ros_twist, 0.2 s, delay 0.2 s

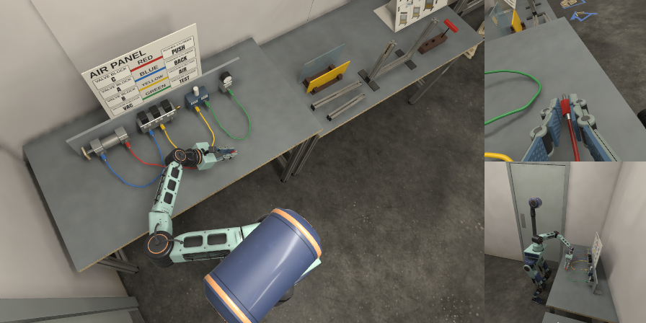R 443 -79 49, -7 -81 -58, -100 8 1, 15. Base. Camera -42 223 1376, 30 -23 -93, -52 -85 4

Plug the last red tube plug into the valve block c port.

twist: {linear: {x: 0.085, y: 0.065, z: 0.052}, angular: {x: -0.01, y: 0.03, z: 0.72}}
gripper: {position: 0.000}
cmd_vel: {linear: {x: 0.000, y: 0.000}, angular: {z: 0.00}}
